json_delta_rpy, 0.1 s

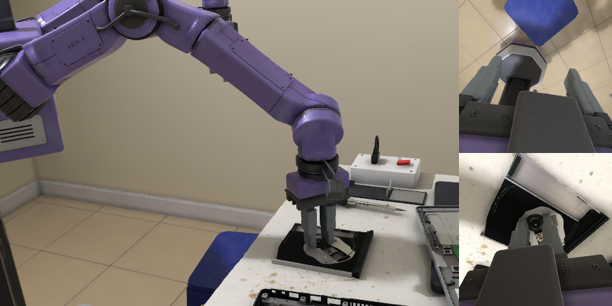R 516 -551 773, 0 0 -100, 100 0 0, 22. L 522 -61 972, 0 0 -100, 0 -100 0, 94. Camera 141 -1263 1252, 28 89 -36, 94 -33 -8

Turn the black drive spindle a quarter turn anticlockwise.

{"right": {"position": {"x": 0.0, "y": -0.1, "z": 4.9}, "grip": 0.30}}
